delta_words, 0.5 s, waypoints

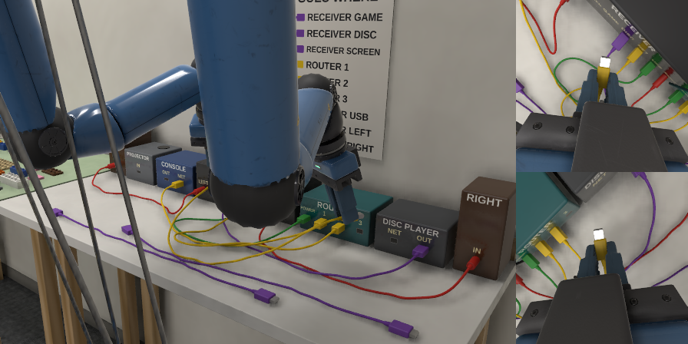R 157 330 841, 31 94 13, 39 0 -92, 15. L -80 303 1018, 3 94 35, 99 1 -11, 15. Base. Camera 426, 0 29 96, 100 0 0

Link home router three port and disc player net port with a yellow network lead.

R right 54 down 25 near 11 ccw 21 close 15 L right 121 up 10 near 84 tipnear 1 cw 19 close 15 B500500500
